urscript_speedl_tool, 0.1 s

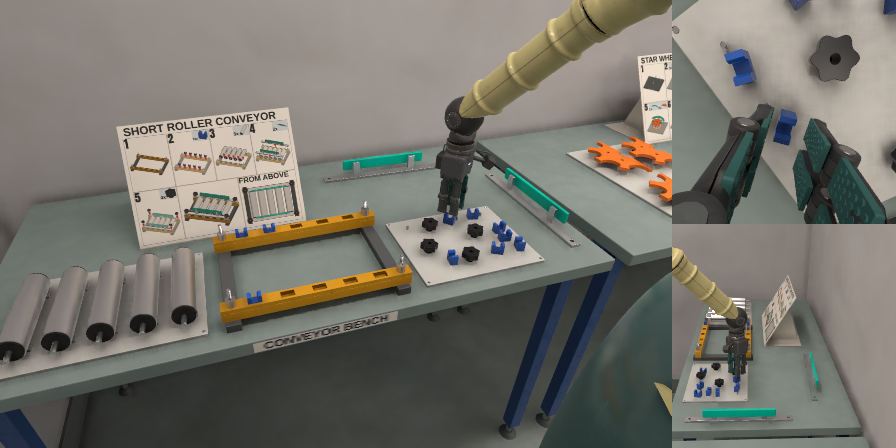R 282 600 968, 0 100 0, -54 0 -84, 30. Base. Camera 659, -1 56 83, 100 2 0

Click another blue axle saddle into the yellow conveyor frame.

speedl(in_tool([0.001, 0.003, 0.027, 0.00, 0.00, 0.00]), a=5)
rq_move(186)
set_base([0.000, 0.000, 0.00])
